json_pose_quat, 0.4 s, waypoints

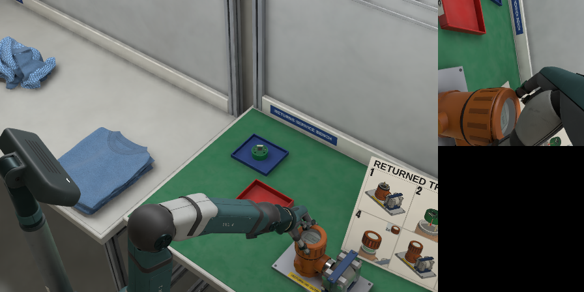R 527 -119 152, 19 -48 -85, 93 38 0, 54, tips 14 1 125, 14 96 127, 6 44 63. Base. Camera -387 -685 1570, 51 49 -71, 66 -75 -5
{"arm": {"position": [0.527, -0.119, 0.152], "rotation": [0.224, 0.537, 0.799, -0.152], "gripper": 0.054, "thumb": [0.014, 0.001, 0.125], "index": [0.014, 0.096, 0.127], "middle": [0.006, 0.044, 0.063]}, "base": [0.000, 0.000, 0.000]}

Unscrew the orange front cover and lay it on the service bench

{"arm": {"position": [0.526, -0.119, 0.156], "rotation": [0.227, 0.535, 0.799, -0.153], "gripper": 0.039, "thumb": [0.016, 0.020, 0.125], "index": [0.016, 0.081, 0.129]}}
